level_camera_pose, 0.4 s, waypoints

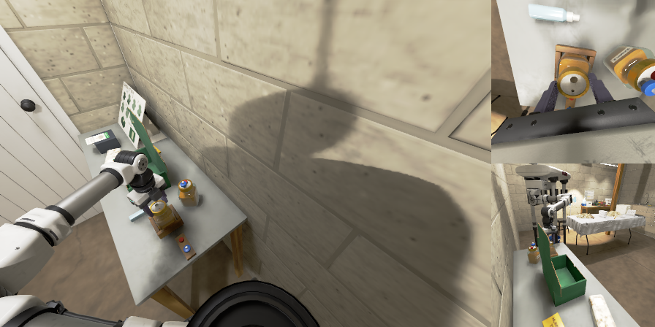R -326 575 381, -1 100 1, 46 -1 89, 58. Base. Camera 697, 0 68 73, 100 0 0
R419644345499600501546499589058 B500500500

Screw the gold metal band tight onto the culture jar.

R419644345500600500589500545050
